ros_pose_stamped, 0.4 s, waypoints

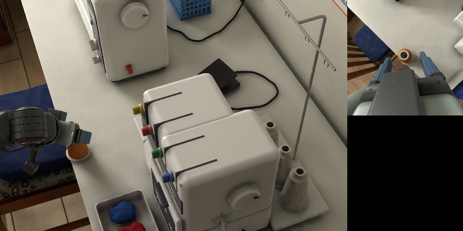R 410 -447 94, 57 9 -82, 14 -99 0, 78. Camera -213 -1041 1119, 57 29 -76, 42 -91 -3
pose: {position: {x: 0.4102, y: -0.4467, z: 0.0939}, orientation: {x: -0.951, y: -0.069, z: -0.299, w: 0.024}}
gripper: {position: 0.0782}

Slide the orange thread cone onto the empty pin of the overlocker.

pose: {position: {x: 0.4354, y: -0.4440, z: 0.0599}, orientation: {x: -0.952, y: -0.068, z: -0.299, w: 0.022}}
gripper: {position: 0.0752}
